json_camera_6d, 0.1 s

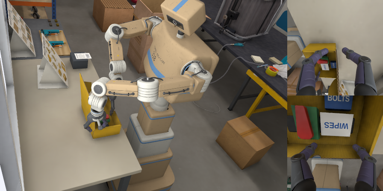R -221 71 1577, -27 75 60, -39 -65 65, 98, tips 0 -58 146, 0 57 147. L -246 172 1302, -18 64 75, -92 17 -37, 37, tips 0 27 146, 0 -26 147. Base. Camera 1942, 21 -75 -62
{"right": {"position": [-0.221, 0.071, 1.577], "rotation": [-0.879, 0.061, -0.474, -0.393, -0.655, 0.645], "gripper": 0.098, "thumb": [0.000, -0.058, 0.146], "index": [0.000, 0.057, 0.147]}, "left": {"position": [-0.246, 0.172, 1.302], "rotation": [0.358, 0.752, -0.554, -0.916, 0.166, -0.366], "gripper": 0.037, "thumb": [0.000, 0.027, 0.146], "index": [0.000, -0.026, 0.147]}, "base": [0.000, 0.000, 0.000]}

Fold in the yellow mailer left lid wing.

{"right": {"position": [-0.228, 0.096, 1.599], "rotation": [-0.871, 0.063, -0.487, -0.407, -0.650, 0.642], "gripper": 0.098, "thumb": [0.000, -0.058, 0.146], "index": [0.000, 0.057, 0.147]}, "left": {"position": [-0.255, 0.163, 1.314], "rotation": [0.365, 0.746, -0.557, -0.914, 0.173, -0.367], "gripper": 0.027, "thumb": [0.000, 0.022, 0.146], "index": [0.000, -0.020, 0.147]}, "base": [0.000, 0.000, 0.000]}
